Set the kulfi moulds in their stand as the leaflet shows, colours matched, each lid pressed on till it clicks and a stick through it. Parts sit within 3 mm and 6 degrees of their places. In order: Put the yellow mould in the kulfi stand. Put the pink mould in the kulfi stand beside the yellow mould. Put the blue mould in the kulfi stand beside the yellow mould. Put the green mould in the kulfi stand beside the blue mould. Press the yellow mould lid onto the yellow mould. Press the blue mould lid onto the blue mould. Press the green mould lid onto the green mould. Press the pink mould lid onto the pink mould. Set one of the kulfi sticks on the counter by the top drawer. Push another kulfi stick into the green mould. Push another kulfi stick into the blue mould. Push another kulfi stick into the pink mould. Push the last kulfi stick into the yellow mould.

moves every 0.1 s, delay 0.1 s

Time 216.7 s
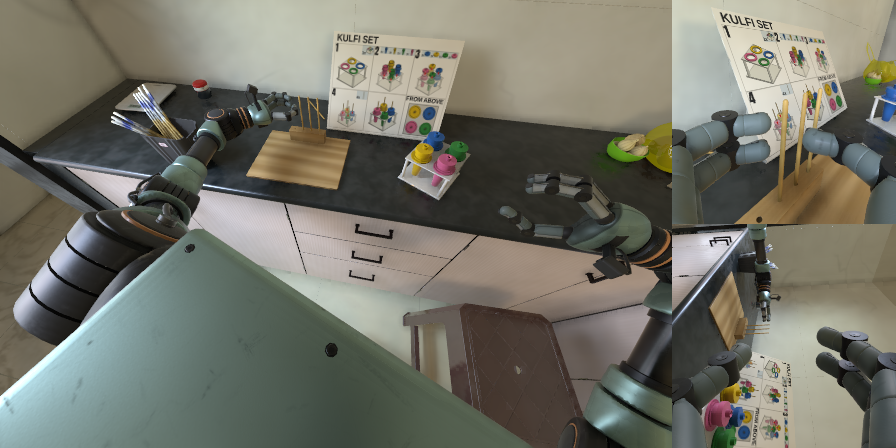C557 R579574309416500554499400500052t500465646i512534647m488534647e599617219 L469601432587499549549499413021t500521630i512483631m488483630e413595323 E532557

L502499499t500499499i500503499m500503499
L504499501t500500499i500501500m500501500
L505498502t500498500i500499500m500499500
L505498501t500498501
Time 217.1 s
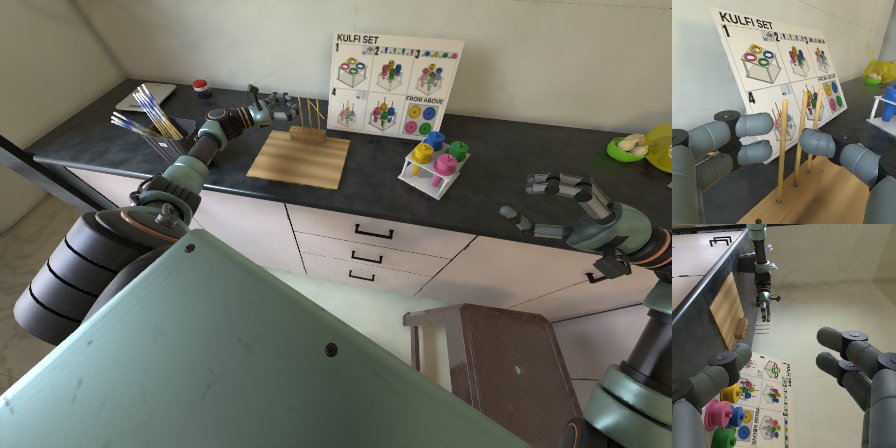C557 R579574309416500554499400500052t500465646i512534647m488534647e599617219 L470601432587498549549499413018t500520629i512485630m488484630e414595324 E532557

L505498501
L505498501
L505498501
L505498501
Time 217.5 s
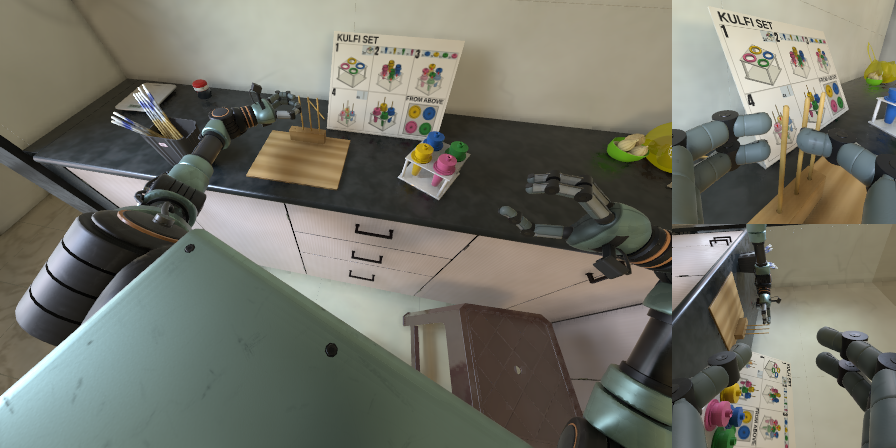C557 R579574309416500554499400500052t500465646i512534647m488534647e599617219 L472601433587498549549499413018t500518630i512483630m488483630e416595325 E532557

L505498501
L505499501
L505499501
L504499501
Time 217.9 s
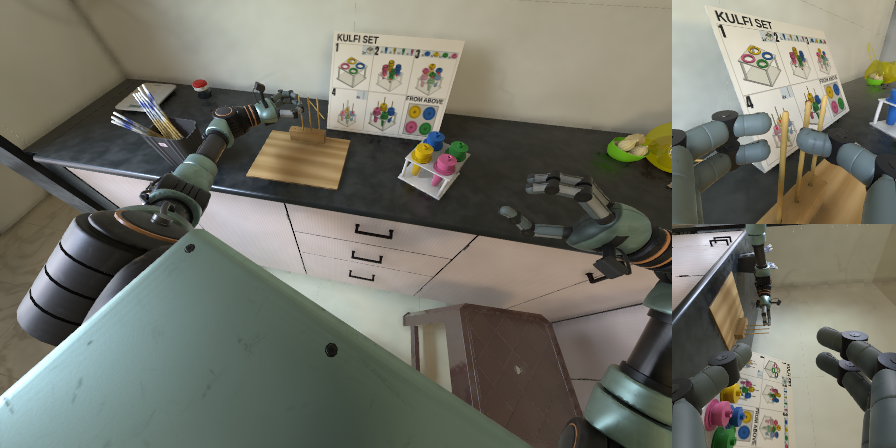C557 R579574309416500554499400500052t500465646i512534647m488534647e599617219 L474601435587498549549499413018t500518630i512483630m488483630e418596326 E532557

hold
hold
hold
Lt500495500i500505500m500505500
hold
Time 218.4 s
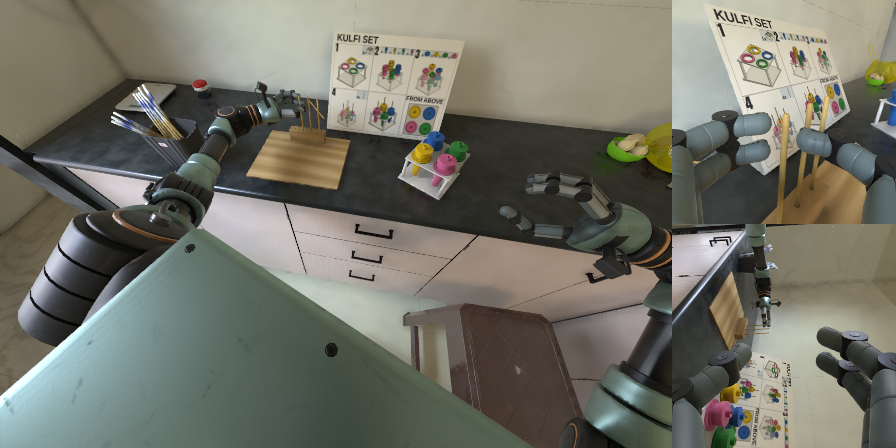C557 R579574309416500554499400500052t500465646i512534647m488534647e599617219 L475601435587499549549499413017t500518630i512483630m488483630e420596327 E532557

Li500505500m500505500
Lt500497500i500505500m500505500
Lt500497500i500505500m500505500
Lt500497500i500505500m500505500
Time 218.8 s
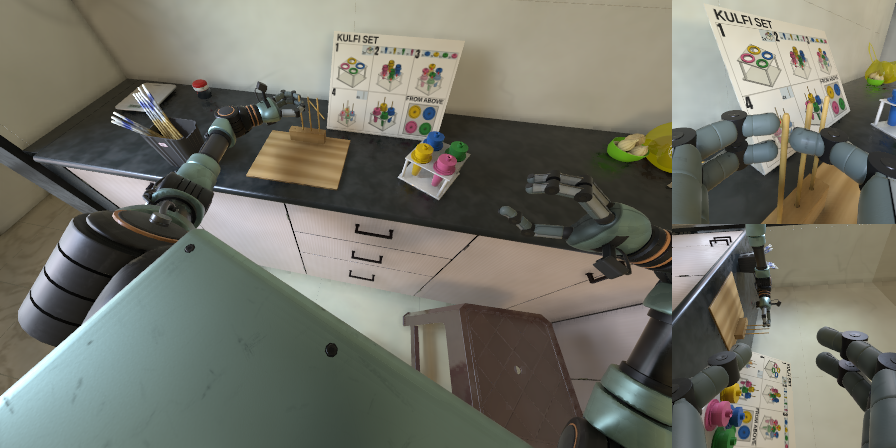C557 R579574309416500554499400500052t500465646i512534647m488534647e599617219 L475601435587499549549499413004t500512630i512490631m488490631e419596327 E532557

Lt500496500i500505500m500505500
Lt500500499i500501500m500501500
Lt500498498i500501499m500501499
Lt500497497i500502498m500502498
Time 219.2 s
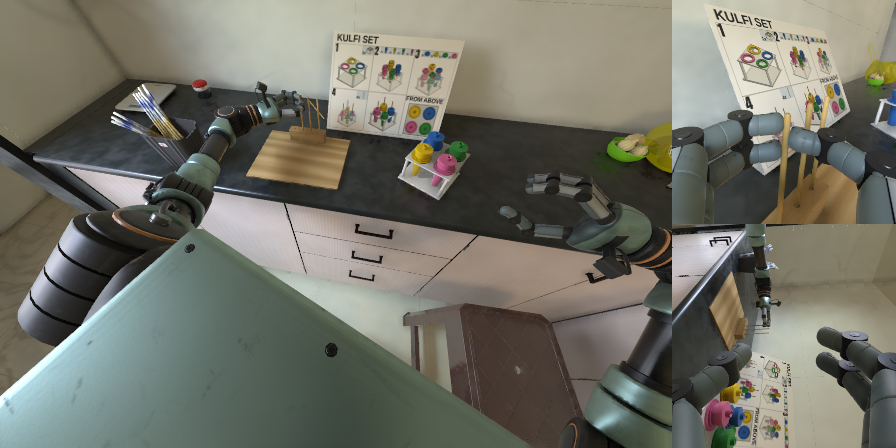C557 R579574309416500554499400500052t500465646i512534647m488534647e599617219 L475601435587499549549499413002t500511630i512492631m488492631e419596327 E532557

hold
Lt500496498i500503499m500503499
hold
hold
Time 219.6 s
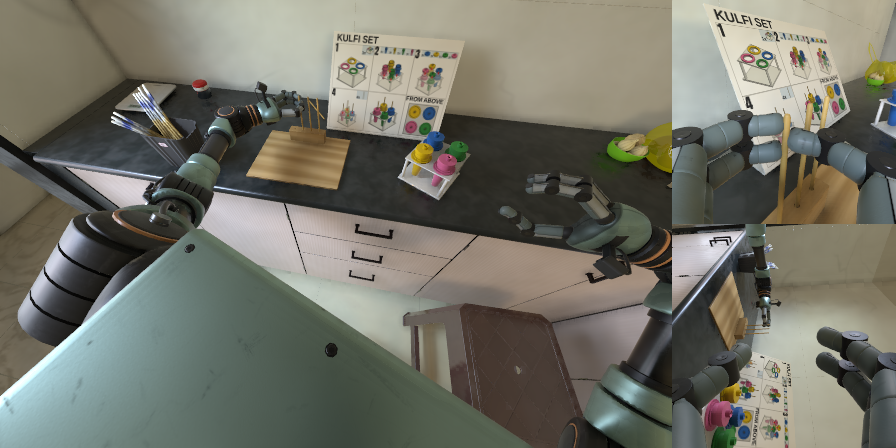C557 R579574309416500554499400500052t500465646i512534647m488534647e599617219 L475601435587499549549499413001t500510629i512493631m488492630e419596327 E532557

L500498498
L500497498
L500495499
L500494499
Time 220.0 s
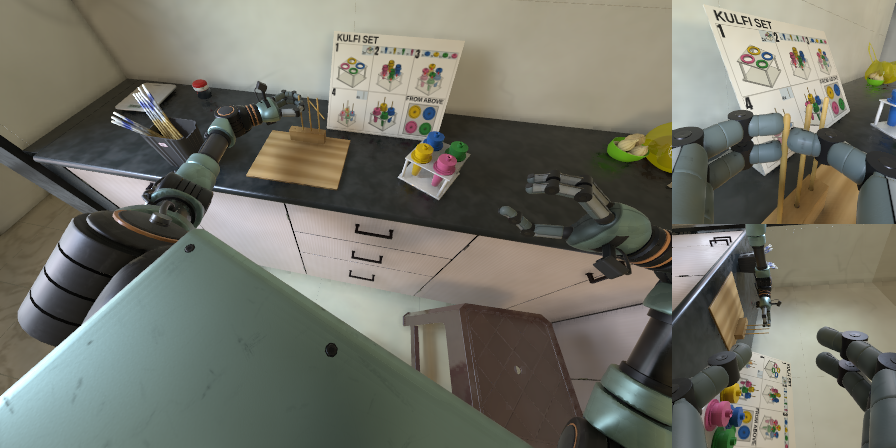C557 R579574309416500554499400500052t500465646i512534647m488534647e599617219 L475600435587499549549499413001t500510629i512493631m488492631e419596327 E532557

L500494498
L500495498
L500494499
L500493499
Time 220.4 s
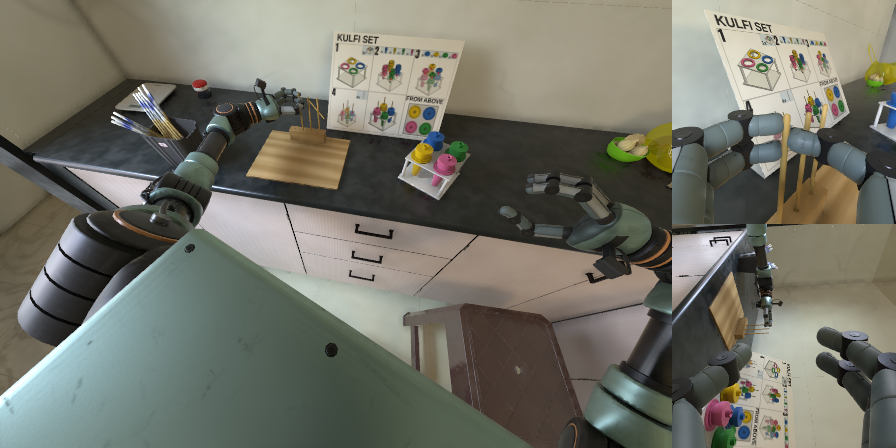C557 R579574309416500554499400500052t500465646i512534647m488534647e599617219 L475598435587499549549499413001t500510629i512493631m488492631e419595327 E532557

L500494498
L500494498
L500494498
hold
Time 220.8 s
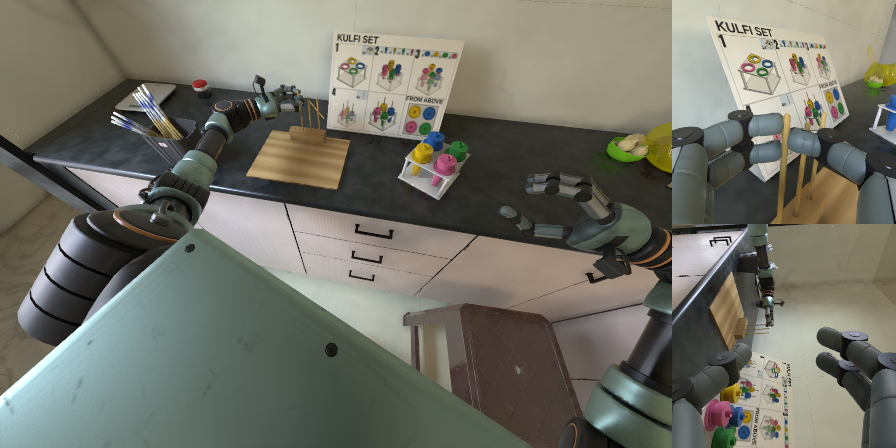C557 R579574309416500554499400500052t500465646i512534647m488534647e599617219 L475596435587499549549499413001t500510629i512493631m488492631e418595327 E532557

L500497499
hold
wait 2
L500497498
L500495498t500498499i500503498m500503498
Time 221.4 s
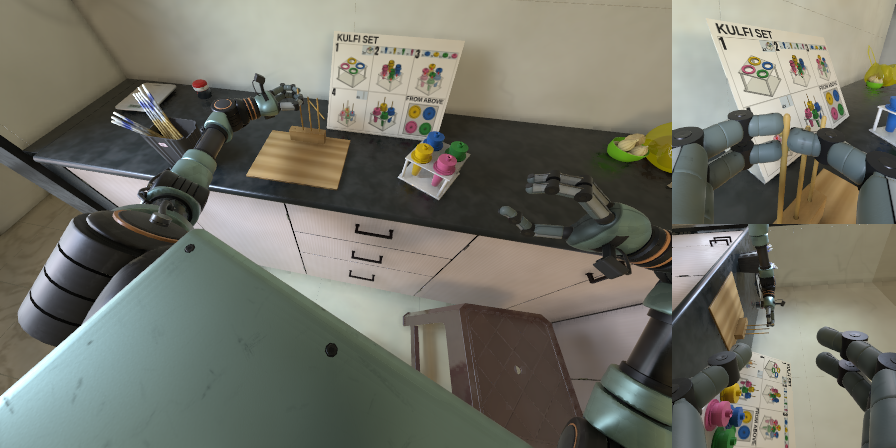C557 R579574309416500554499400500052t500465646i512534647m488534647e599617219 L475596435587499549549499413001t500510629i512493631m488492631e418594327 E532557

L500494498
L501493498
L501493498
L500492499
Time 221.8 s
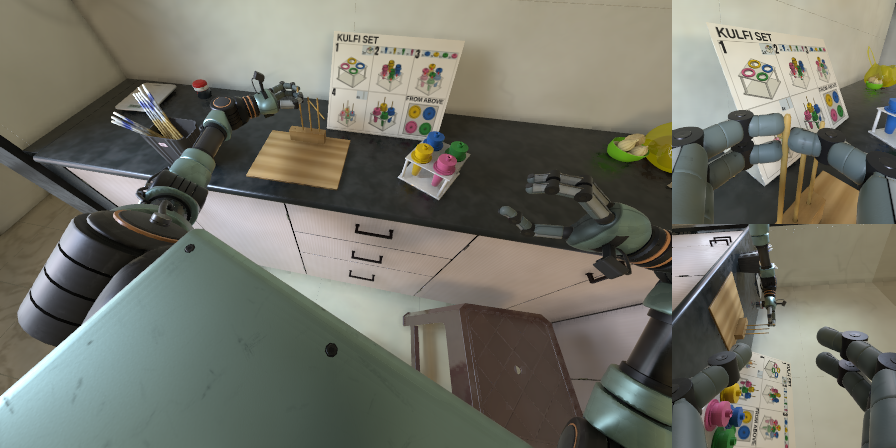C557 R579574309416500554499400500052t500465646i512534647m488534647e599617219 L475594435587499549549499413001t500511629i512493630m488493630e417594327 E532557

L500492499
L500491499
L500491498
L500490498
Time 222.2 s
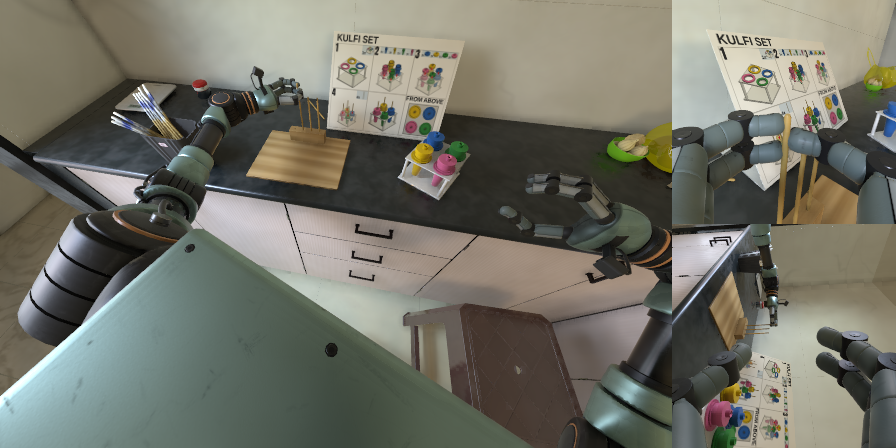C557 R579574309416500554499400500052t500465646i512534647m488534647e599617219 L475591435587499549549499413001t500511629i512493630m488493630e416593327 E532557

L500490498
L500490498
L501489497
L501486497
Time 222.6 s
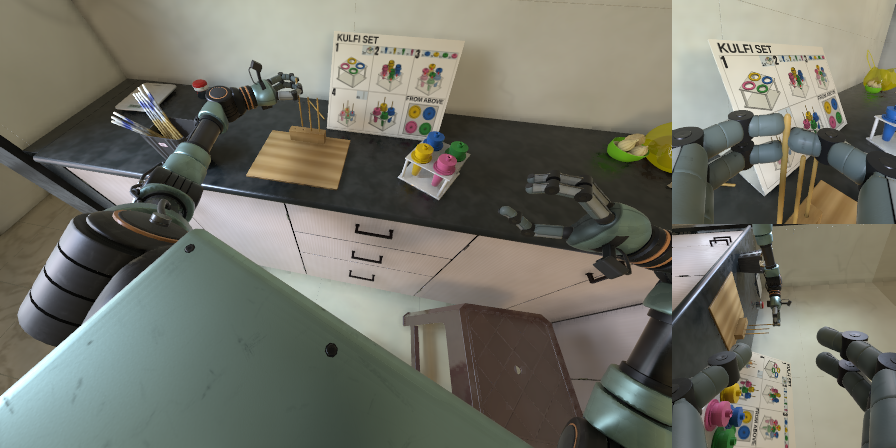C557 R579574309416500554499400500052t500465646i512534647m488534647e599617219 L475587435587499549549499413001t500511629i512493630m488493630e415592327 E532557

L502484496500501500500
L503482494
L504481490500501500500
L506482487500502500500
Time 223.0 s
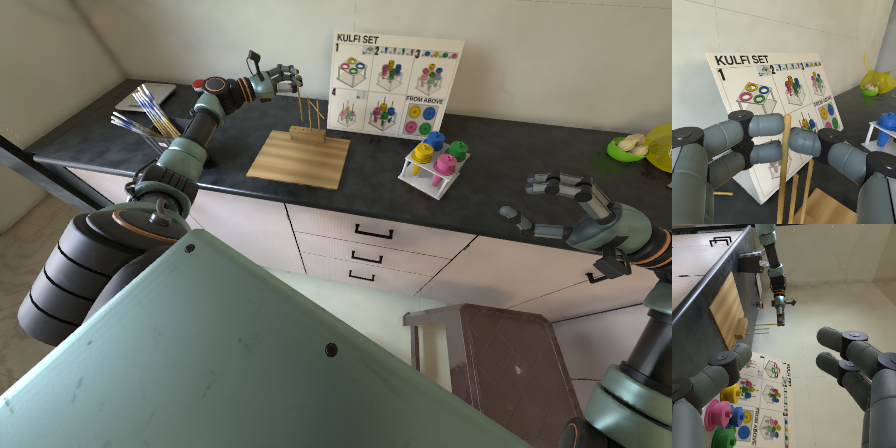C557 R579574309416500554499400500052t500465646i512534647m488534647e599617219 L476581434588499548548499412001t500511629i512493630m488493630e413590327 E532557

L510482484501503501500
L514482483501503500500
L519485483500503500500
L525488484500504500500
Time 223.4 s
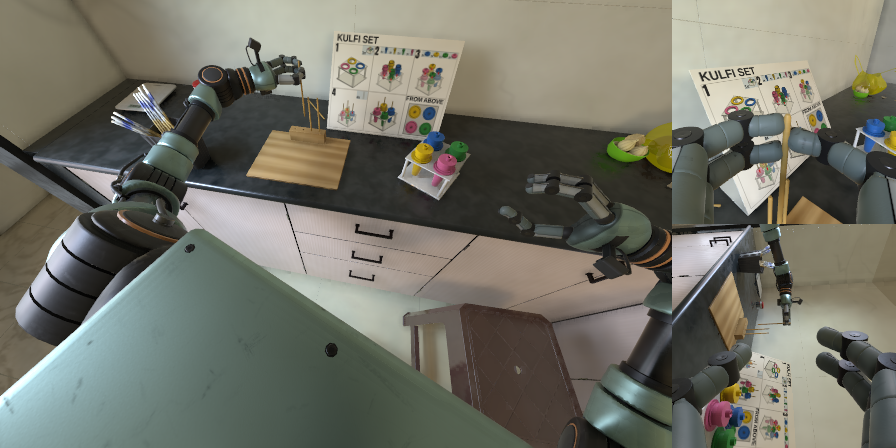C557 R579574309416500554499400500052t500465646i512534647m488534647e599617219 L481573427589499545545500411001t500511629i512493630m488493630e409588325 E532557

L531491487500504500500
L535494489500504500500
L538495488500504500500
L538494488500504500500
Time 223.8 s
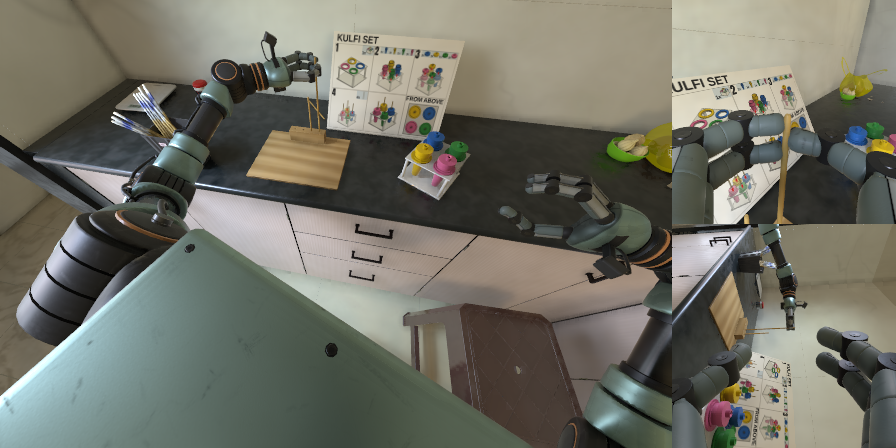C557 R579574309416500554499400500052t500465646i512534647m488534647e599617219 L493570423592499540540499408001t500511629i512493630m488493630e414591326 E532557

L538494488500504500500
L537494488500503500500
L537495488500503500500
L537495489501504500500
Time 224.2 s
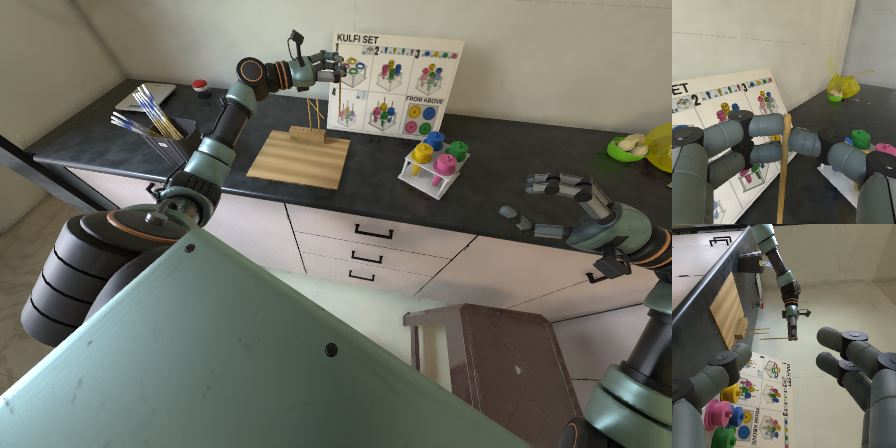C557 R579574309416500554499400500052t500465646i512534647m488534647e599617219 L510568418594499535535499406001t500511629i512493630m488493630e425597329 E532557

L537496489500504500500
L537497488500504500500
L536497488500504500500
L536498489500504500500
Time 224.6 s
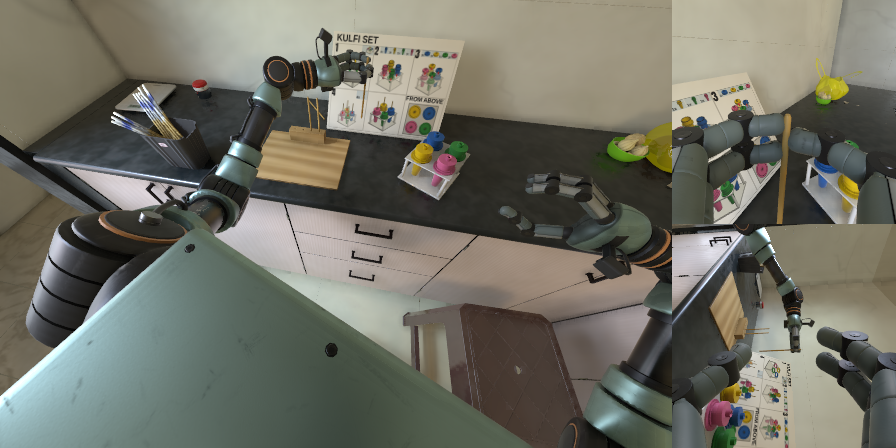C557 R579574309416500554499400500052t500465646i512534647m488534647e599617219 L527567413596499529529500404001t500511629i512493630m488493630e439601331 E532557

L537498488500504500500
L537498488500504500500
L536499488500504501500
L536499489500504500500
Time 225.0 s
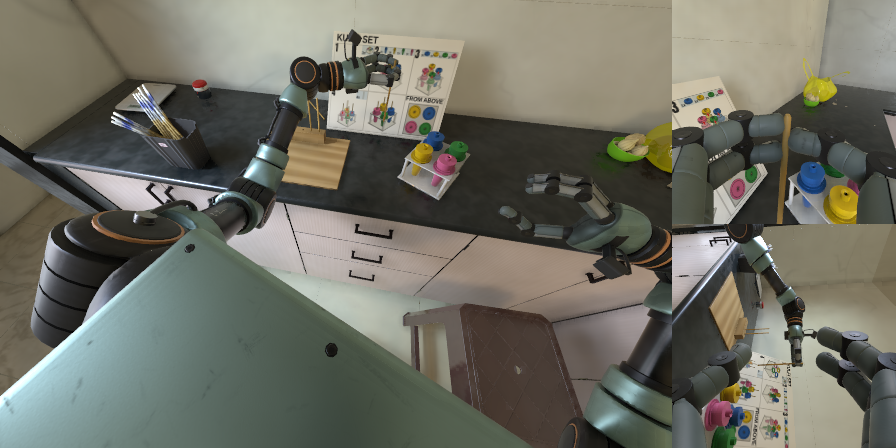C557 R579574309416500554499400500052t500465646i512534647m488534647e599617219 L543567408597499524524499403001t500511629i512493630m488493630e454603331 E532557

L536499489500504500500
L536499489500504500500
L536498488500504500500
L536498488500504500500
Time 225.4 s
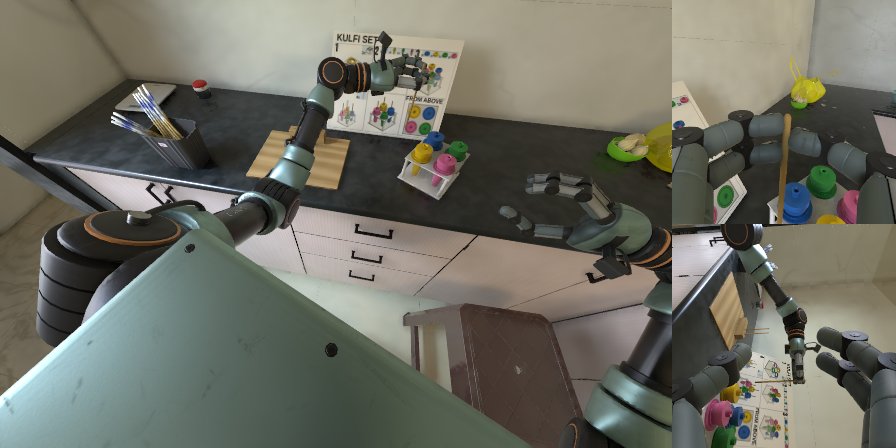C557 R579574309416500554499400500052t500465646i512534647m488534647e598617219 L562567403599499517517499401001t500511629i512493630m488493630e472601329 E532557

L534498487501503500500
L532499487500503500500
L529500487500503500500
L527500487500502500500
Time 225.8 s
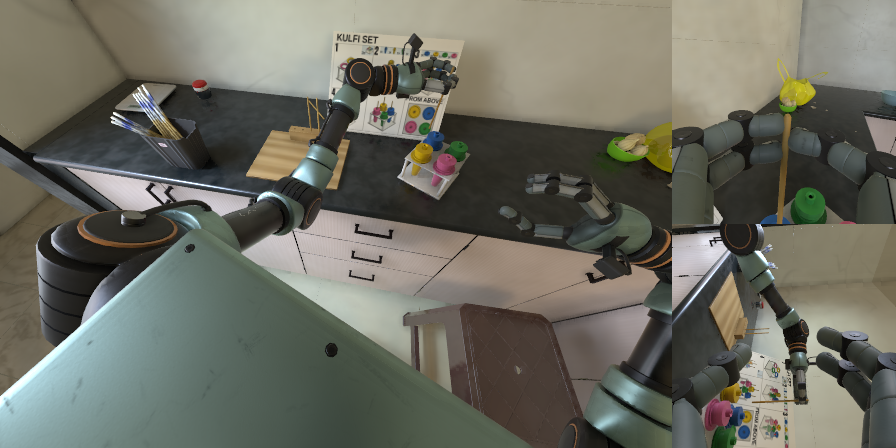C557 R579574309416500554499400500052t500465646i512534647m488534647e598617219 L575567398599499512512499401001t500511629i512493630m488493630e480599328 E532557

L523500487500502501500
L522500488500502501500
L519499490500502500500
L516499490
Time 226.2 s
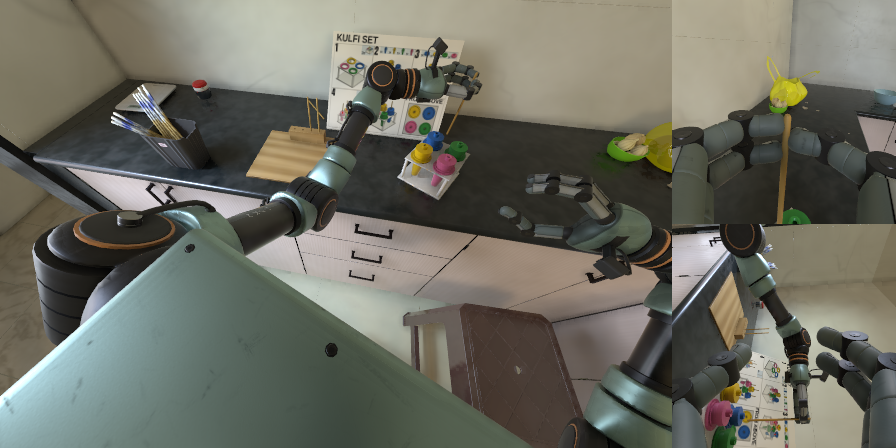C557 R579574309416500554499400500052t500465646i512534647m488534647e598617219 L587567393600499509509500400001t500511629i512493630m488493630e488597325 E532557

L513500492500501500500
L512500493500501500500
L509499495500501500500
L506499496
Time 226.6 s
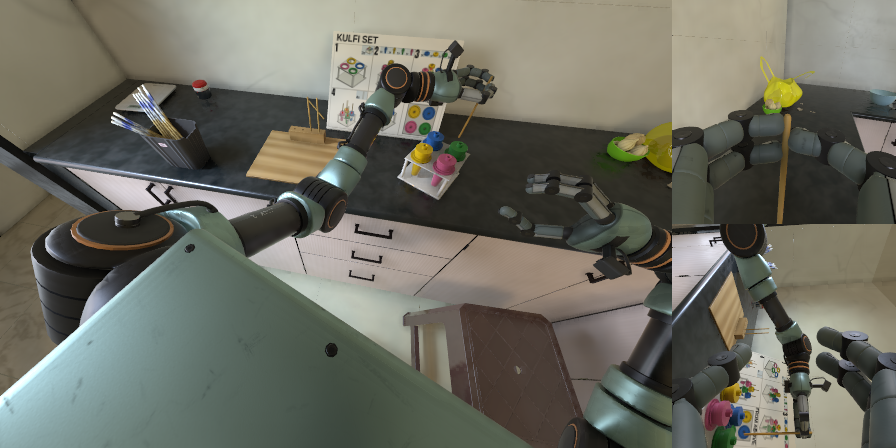C557 R579574309416500554500400500052t500465646i512534647m488534647e598617219 L594567389600499506506499400001t500511629i512493630m488493630e493595324 E532557

L503499497
hold
hold
hold
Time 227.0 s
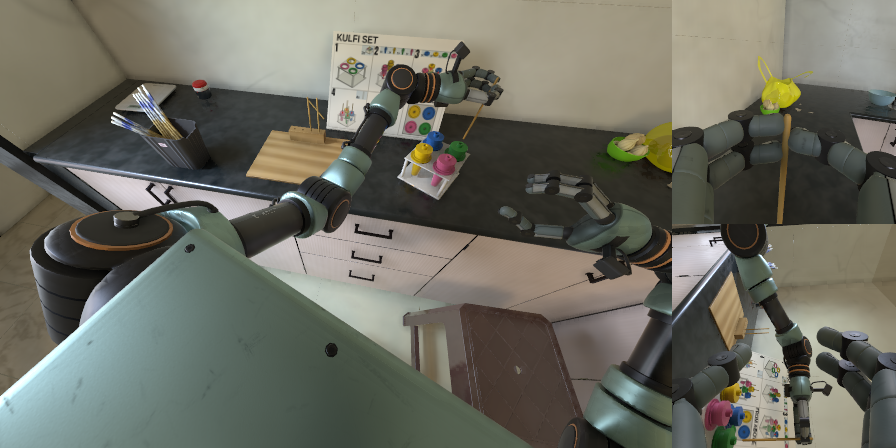C557 R579574309416500554499400500052t500465646i512534647m488534647e598617219 L596568388600499506506499400001t500511629i512493630m488493630e494594323 E532557

hold
L498499500
L497499501
L497499500
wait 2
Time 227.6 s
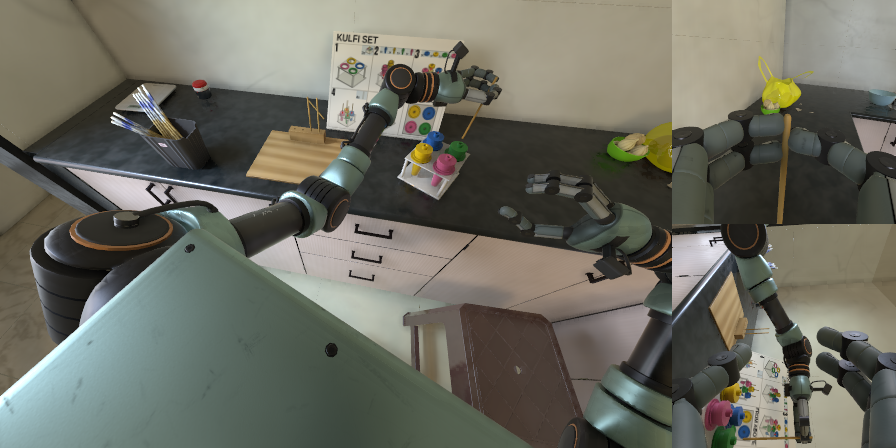C557 R579574309416500554499400500052t500465646i512534647m488534647e598617219 L595568389600499506506499400001t500511629i512493630m488493630e494595323 E532557

L499499499
hold
L499501499
L499502499
L499503499500500499500
L499503499
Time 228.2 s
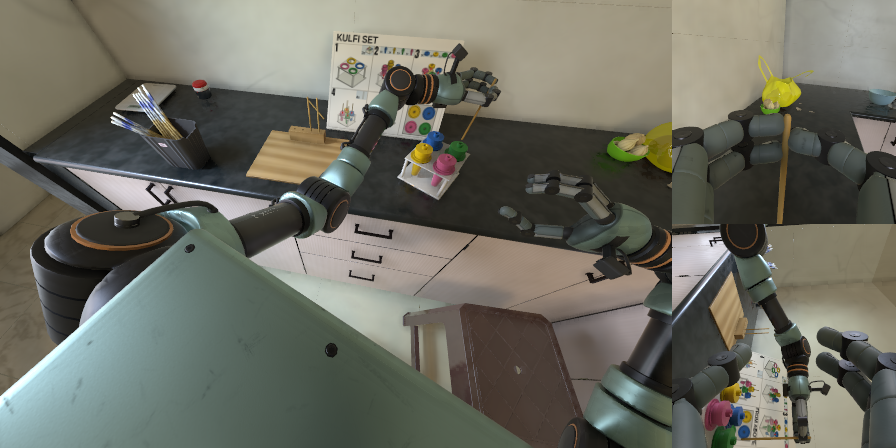C557 R579574309416500554500400500052t500465646i512534647m488534647e598617219 L595569389600499506506499400001t500511629i512493630m488493630e494595323 E532557

L500504499
L500503499499500500500
L499502499
hold
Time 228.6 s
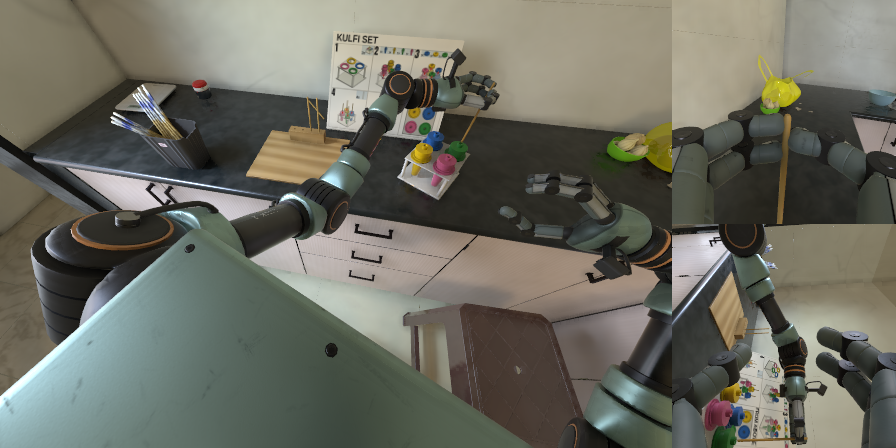C557 R579574309416500554500400500052t500465646i512534647m488534647e598617219 L596571389600499506506498400001t500511629i512493630m488493630e494595323 E532557

L498500499
hold
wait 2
L499500499
L499502499
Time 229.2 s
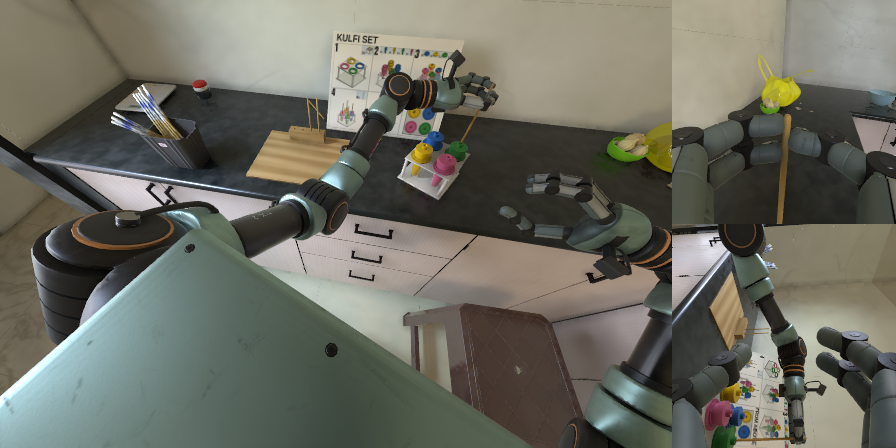C557 R579574309416500554500400500052t500465646i512534647m488534647e598617219 L595571389600499506506498400001t500511629i512493630m488493630e493596323 E532557

L499504499
L499505499
L499505499
L499504499
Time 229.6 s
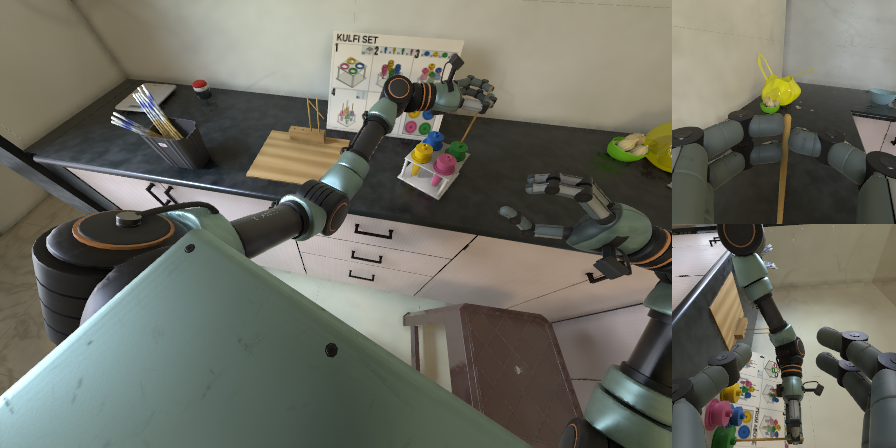C557 R579574309416500554499400500052t500465646i512534647m488534647e598617219 L596573389600499506506498400001t500511629i512493630m488493630e493596322 E532557

L499504499
L499504499
L499504499
L499504499
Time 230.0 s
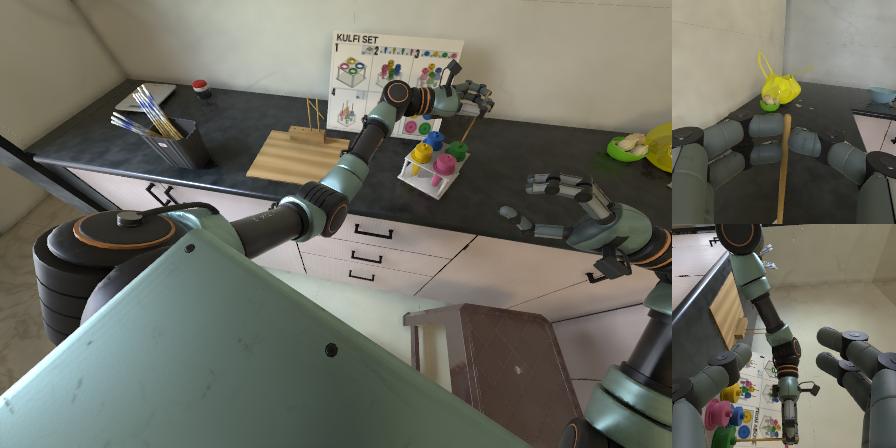C557 R579574309416500554499400500052t500465646i512534647m488534647e598617219 L596575389600499506506498400001t500511629i512493630m488493630e493597322 E532557

L498505499
L498504499
L499504500
L499505500
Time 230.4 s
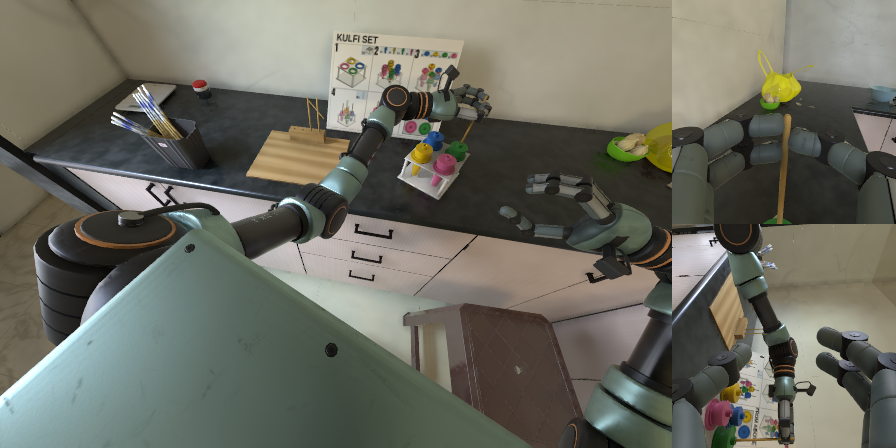C557 R579574309416500554500400500052t500465646i512534647m488534647e598617219 L596578389600499506506498400001t500511629i512493630m488493630e493598322 E532557

L499505499
L499505499
L499504499
L499504499
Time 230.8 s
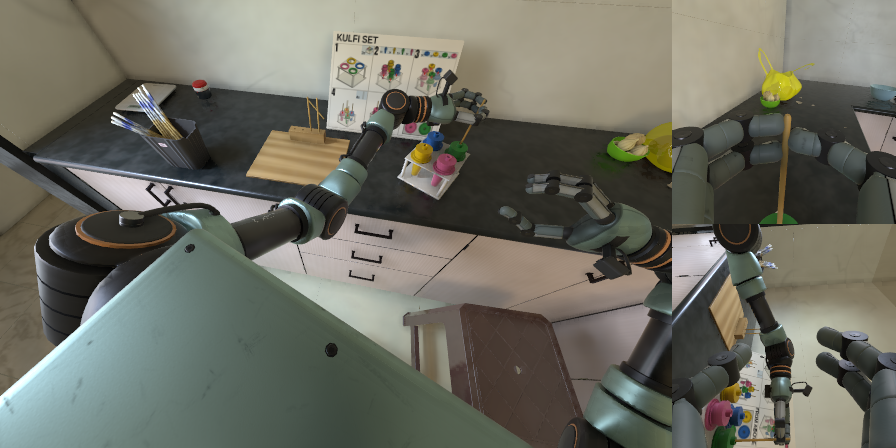C557 R579574309416500554499400500052t500465646i512534647m488534647e598617219 L596580389600499506506498400001t500511629i512493630m488493630e492598321 E532557

L499504499
L499504499
L498504499
L498505499
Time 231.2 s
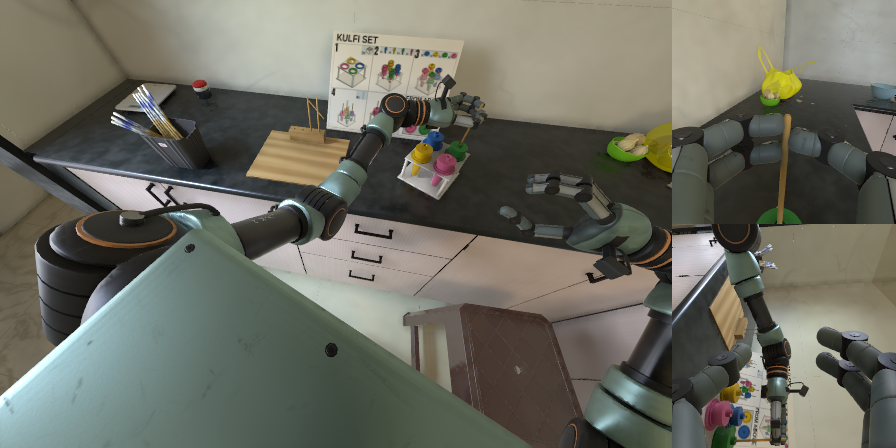C557 R579574309416500554500400500052t500465646i512534647m488534647e598617219 L596583389600499506506498400001t500511629i512493630m488493630e492599321 E532557

L499505499
L499504499
L499504499
L499504499
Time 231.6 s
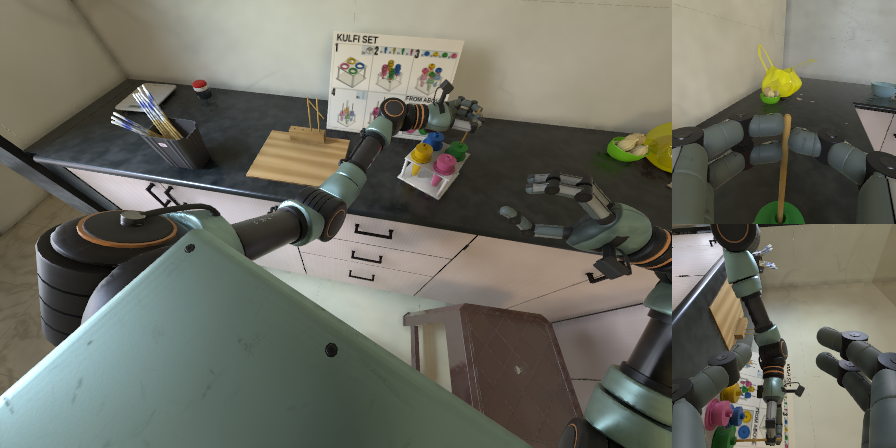C557 R579574309416500554499400500052t500465646i512534647m488534647e598617219 L596585389600499506506498400001t500511629i512493630m488493630e492599321 E532557

L499504499
L499504499
L498505499
L498505499
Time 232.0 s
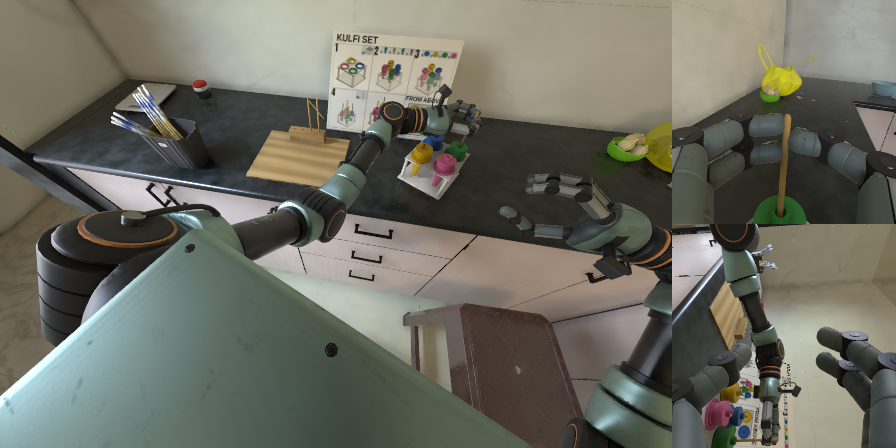C557 R579574309416500554499400500052t500465646i512534647m488534647e598617219 L596588389600499506506498400001t500511629i512493630m488493630e492600320 E532557

L499505499
L499504499
L499504499
L499504499
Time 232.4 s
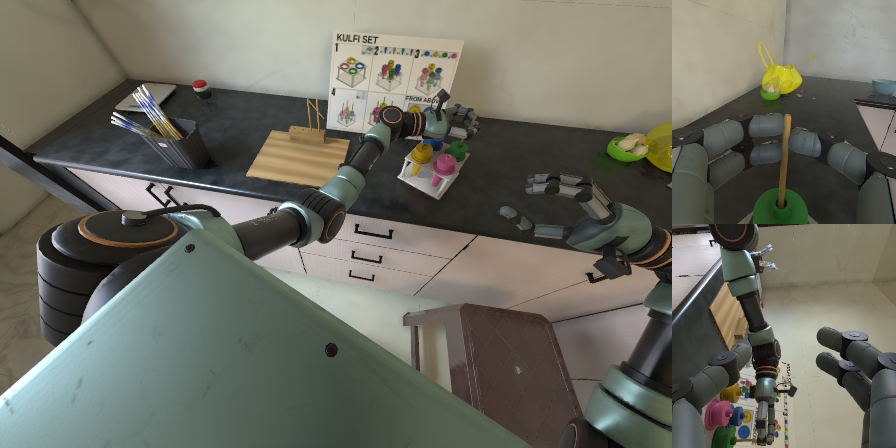C557 R579574309416500554499400500052t500465646i512534647m488534647e598617219 L596590389600499506506498400001t500511629i512493630m488493630e491600320 E532557

L499504499
L499505499
L499505499
L499504499
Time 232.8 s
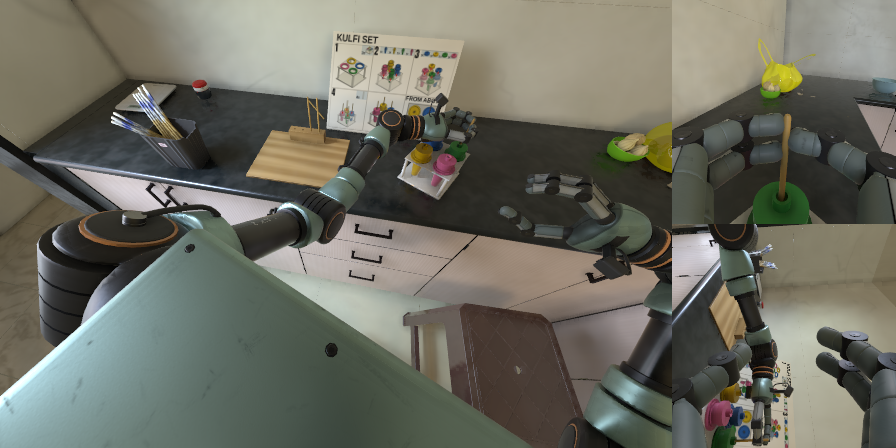C557 R579574309416500554499400500052t500465646i512534647m488534647e598617219 L596593389600499506506498400001t500511629i512493630m488493630e491601320 E532557

L498504499
L498504499
L499504500
L499503499
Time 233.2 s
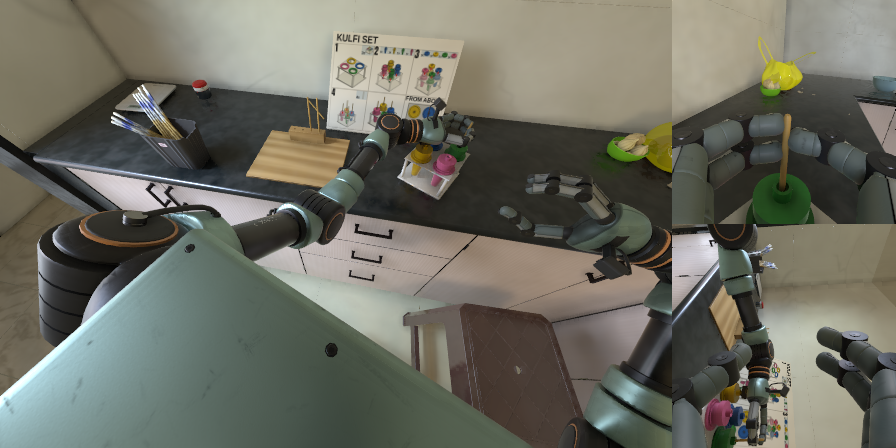C557 R579574309416500554500400500052t500465646i512534647m488534647e598617219 L596595389600499506506498400001t500511629i512493630m488493630e491601320 E532557

L499502499
L499501499
L499500499
hold
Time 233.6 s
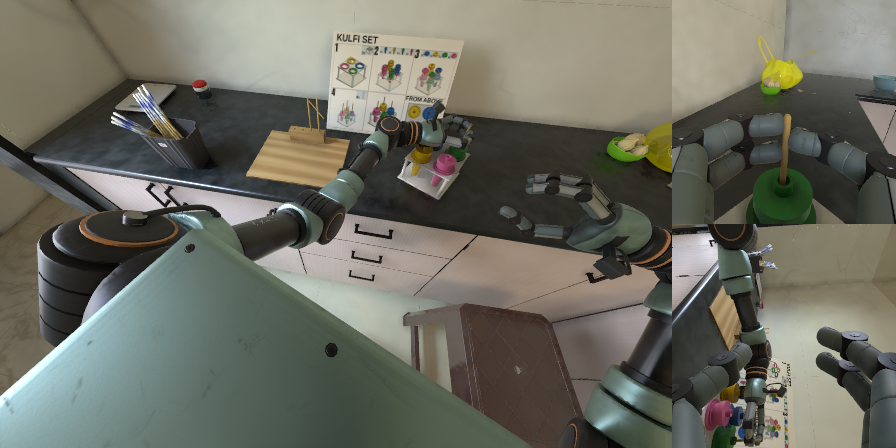C557 R579574309416500554500400500052t500465646i512534647m488534647e598617219 L596597389600499506506498400001t500511629i512493630m488493630e491601320 E532557

hold
L499499499
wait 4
Lt500499499i500502499m500501499
Lt500499500i500501500m500501500
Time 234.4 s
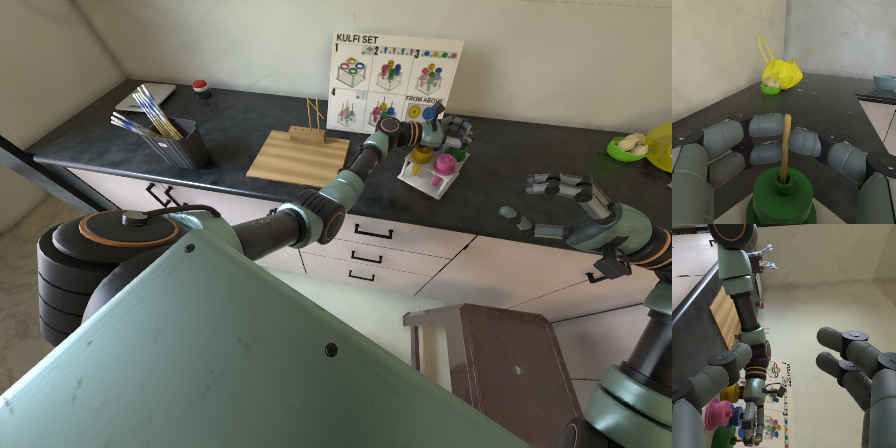C557 R579574309416500554500400500052t500465646i512534647m488534647e598617219 L596597389600499506506498400001t500511629i512493630m488493630e491601320 E532557

Lt500501500i500499500m500499500
Lt500503500i500497500m500497500
Lt500504500i500496500m500496500
Lt500507500i500492500m500492500
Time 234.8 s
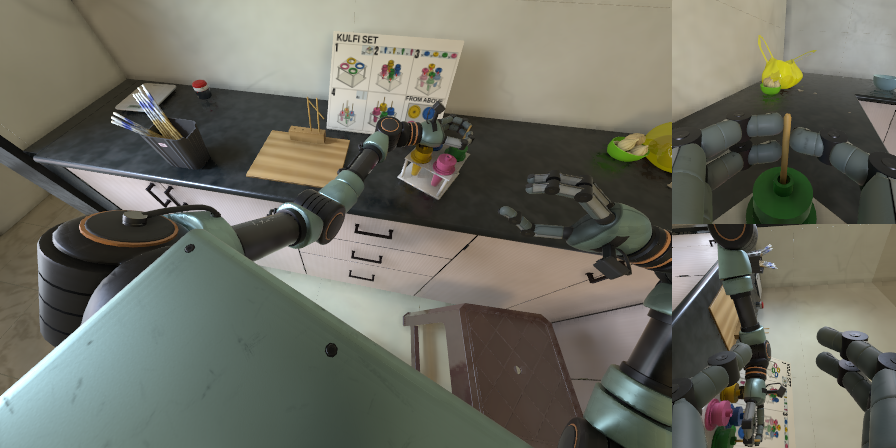C557 R579574309416500554500400500052t500465646i512534647m488534647e598617219 L596597389600499506506498400005t500513630i512491630m488491630e491601320 E532557

Lt500504500i500493500
Lm500495500
hold
hold
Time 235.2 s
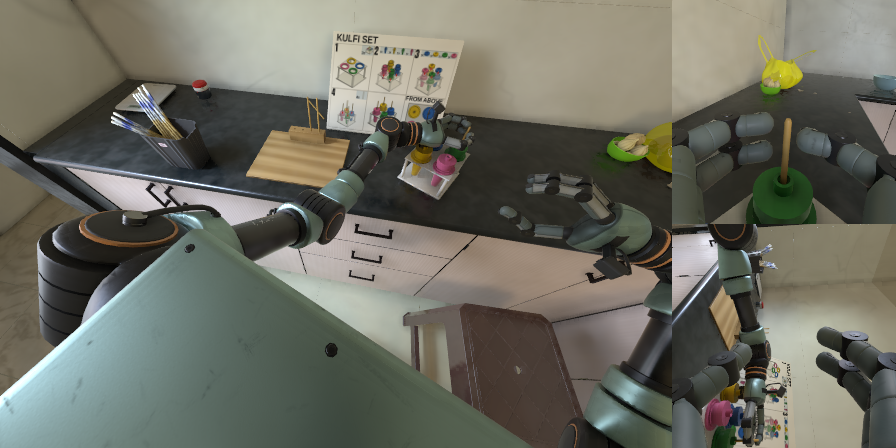C557 R579574309416500554500400500052t500465646i512534647m488534647e598617219 L596597389600499506506498400017t500518630i512484631m488484630e491601320 E532557

Li500499500
hold
hold
hold
L497495499
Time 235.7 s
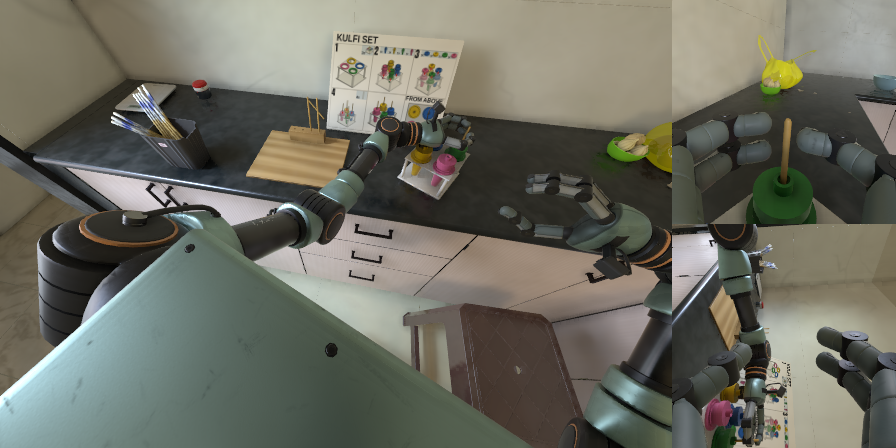C557 R579574309416500554500400500052t500465646i512534647m488534647e598617219 L596597389600499506506498400017t500518630i512483631m488483630e491601320 E532557

L495490499
L494486499
L492483499
L489480499
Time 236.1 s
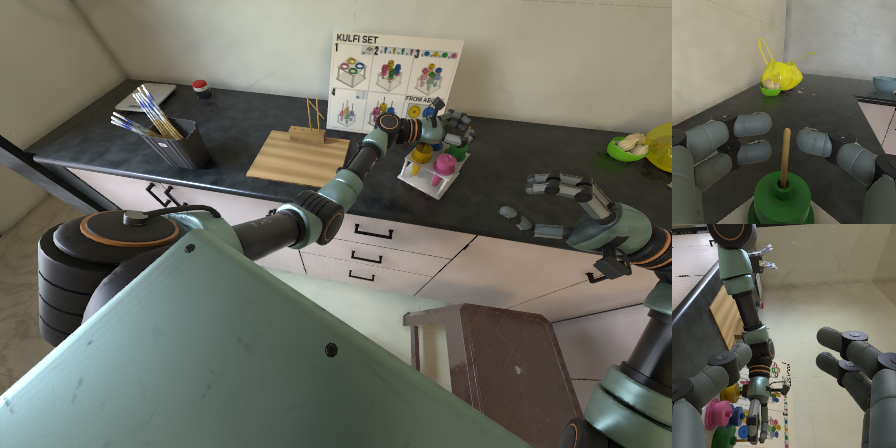C557 R579574309416500554500400500052t500465646i512534647m488534647e598617219 L594594389600499506506498400017t500518630i512483631m488483630e490601320 E532557

L487479500
L483478501
L478479502
L472485506500498499500
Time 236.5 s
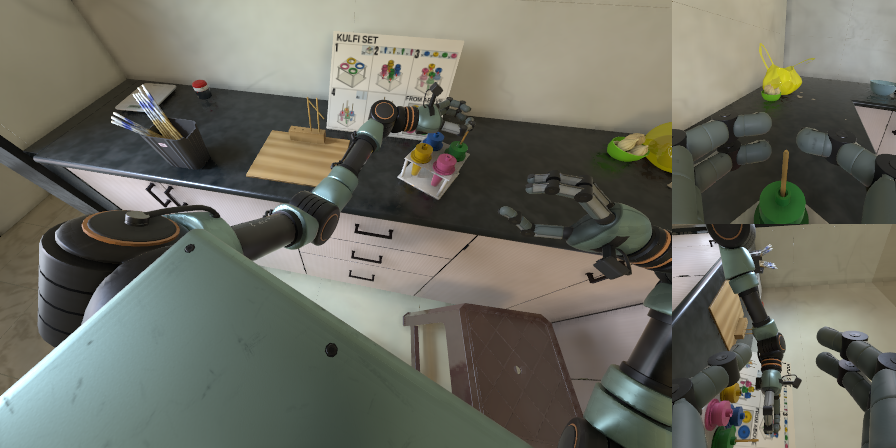C557 R579574309416500554500400500052t500465646i512534647m488534647e598617219 L589585389600499506506498400017t500518630i512483631m488483630e487603320 E532557

L466491511500497499500
L463495514500496500500
L462497515501496500500
L462499514501496499500
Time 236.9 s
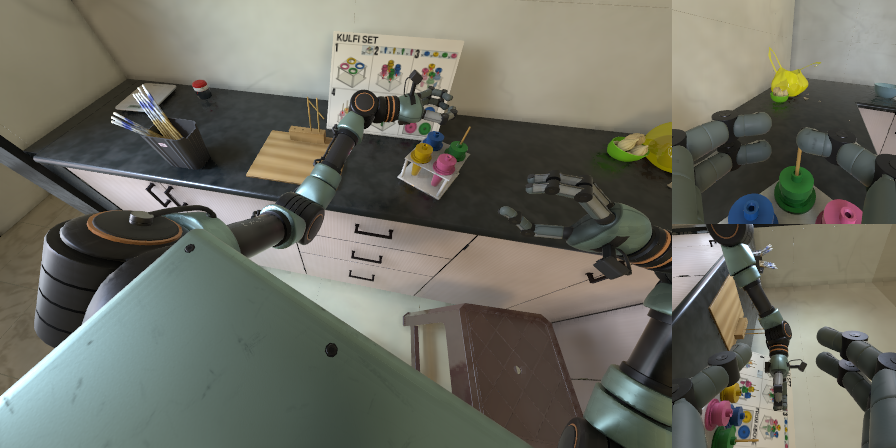C557 R579574309416500554500400500052t500465646i512534647m488534647e598617219 L575581394599499510510498401017t500518630i512483631m488483630e478606322 E532557

L461499515500496500500
L461498515500496500500
L462497514500496499500
L462499514500496500500
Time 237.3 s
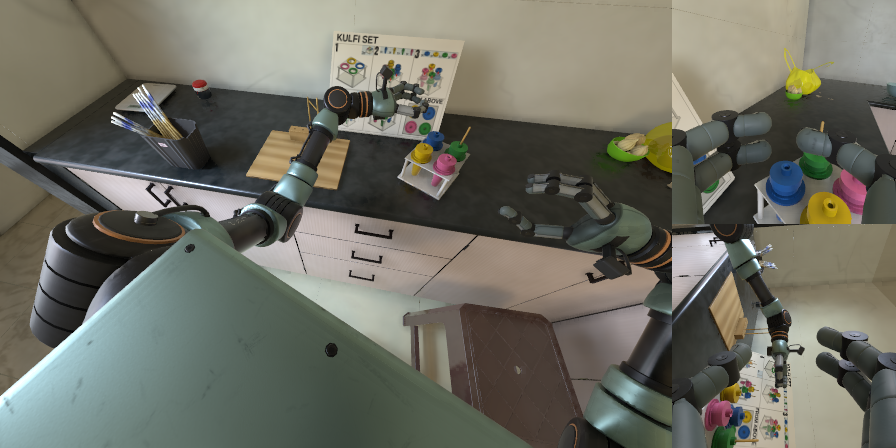C557 R579574309416500554499400500052t500465646i512534647m488534647e598617219 L559581401599499516516499401017t500518630i512483631m488483630e466608325 E532557

L462498514500496500500
L463498514500496499500
L463499514501496500500
L463498514501495500500
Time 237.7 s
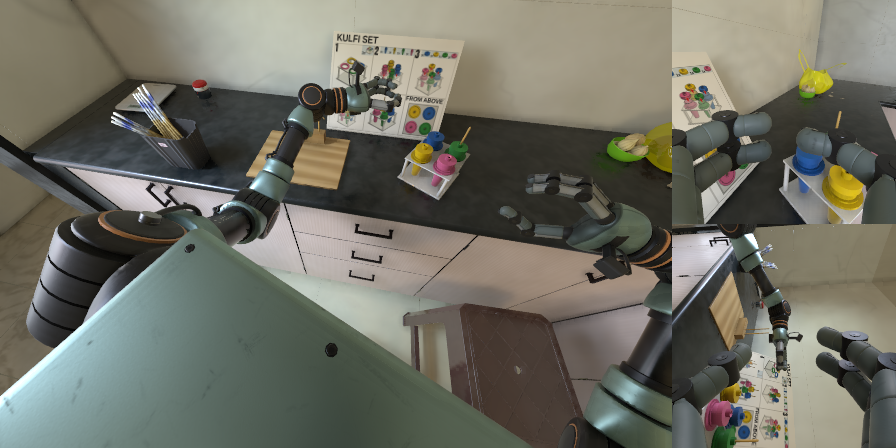C557 R579574309416500554499400500052t500465646i512534647m488534647e599617219 L542581408597498522522499403017t500518630i512483631m488483630e452607327 E532557

L463498514500495500500
L463498514500496500500
L463499514500496500500
L463500513500496500500
